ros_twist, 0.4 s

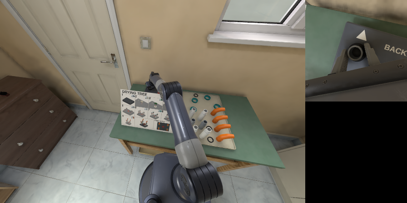R 754 315 74, 41 24 -88, 50 -86 0, 40. Base. Head 10 51. Camera 17 167 769, 63 11 -77, 17 -99 0

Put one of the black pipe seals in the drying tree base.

twist: {linear: {x: 0.000, y: 0.002, z: -0.001}, angular: {x: 0.00, y: 0.00, z: 0.00}}
gripper: {position: 0.055}
cmd_vel: {linear: {x: 0.000, y: 0.000}, angular: {z: 0.000}}
head: {pan: 0.00, tilt: 0.00}
